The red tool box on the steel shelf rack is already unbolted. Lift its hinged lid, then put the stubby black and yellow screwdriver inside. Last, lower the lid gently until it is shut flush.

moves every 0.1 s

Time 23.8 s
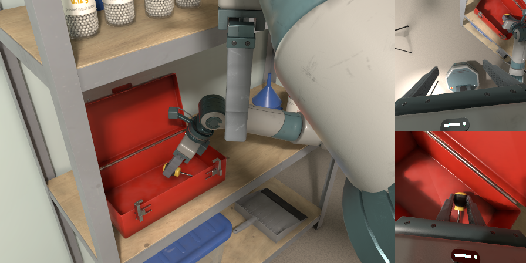C536 R475680453453586518533498594041e590638442 L510564352500600500510500599128e533533279

hold
hold
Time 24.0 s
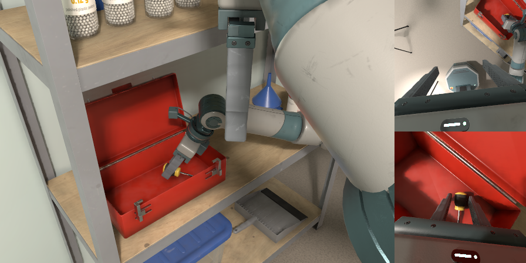C536 R475680453453586518533499594049e590638442 L510564352500600500510500599128e533533279

R504493499
R509482496
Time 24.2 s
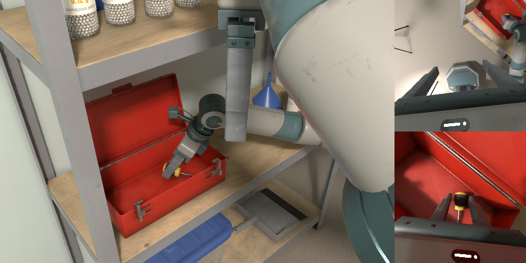C536 R475680453453587518533499594049e590638442 L510564352500600500510500599128e533533279

R517468493
R524454490
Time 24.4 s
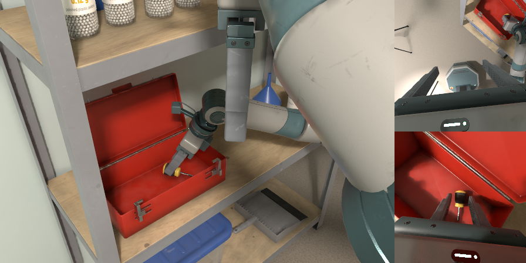C536 R478674451453586518533499594049e592638444 L510564352500600500510500599128e533533279

R522452491503503503500e509500509
R513458496507506509500e509505502
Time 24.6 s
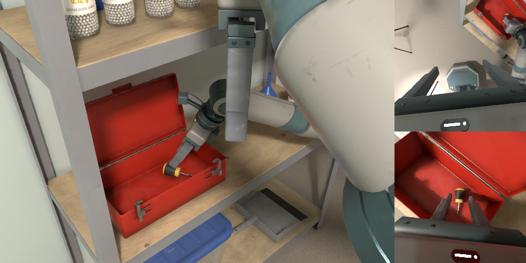C536 R482666450452585520535498594049e594637446 L510564352500600500510500599128e533533279

R499468499510509513511
R488472503512511516500
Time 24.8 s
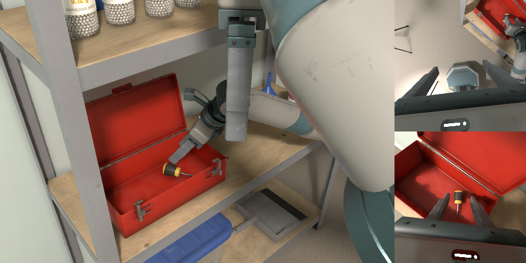C536 R482661450446580528540495592060e595639446 L510564352500600500510500599128e533533279

R480472505513512518511
R475469506513512519500
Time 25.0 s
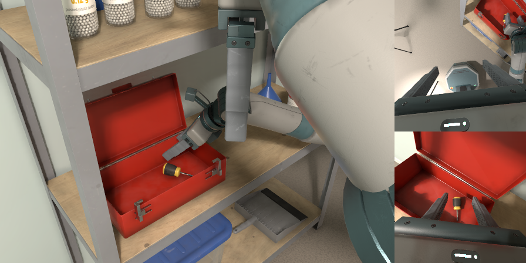C536 R478657451441572537547493588070e595640444 L510564352500600500510500599128e533533279

R472466507513512519512
R470461507513511519500
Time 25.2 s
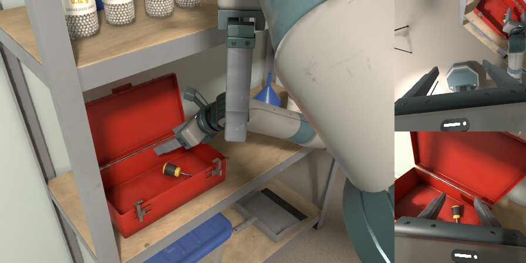C536 R473652453437563546553492584082e593640441 L510564352500600500510500599128e533533279

R470457506513511519500e478500478
R470452506513512519500e475497477
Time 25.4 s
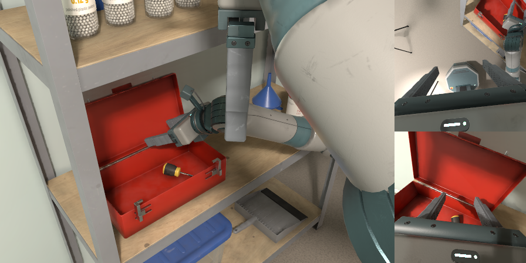C536 R469647454435555552558492581082e590640439 L510564352500600500510500599128e533533279

R470446506513512519500e472494476
R471441507513512519500
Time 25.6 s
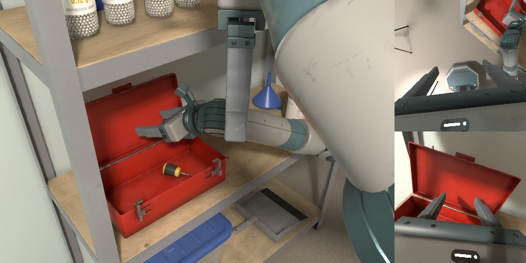C536 R463636455433541562566493575082e586640435 L510564352500600500510500599128e533533279

R472439508512512518500
R474440509511511517500
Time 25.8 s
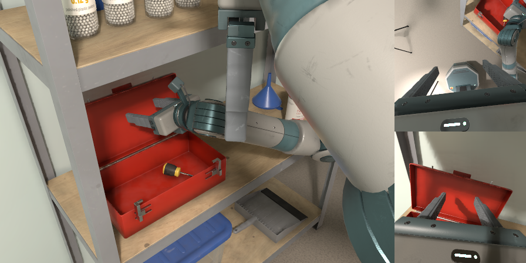C536 R459629457434533567570494571082e581637432 L510564352500600500510500599128e533533279

R477447510509510514500
R481459510506509511500
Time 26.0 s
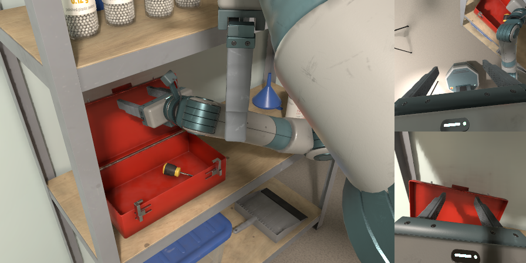C536 R454618459437522574575497566082e576634429 L510564352500600500510500599128e533533279

R487473509503506508500
R493485505
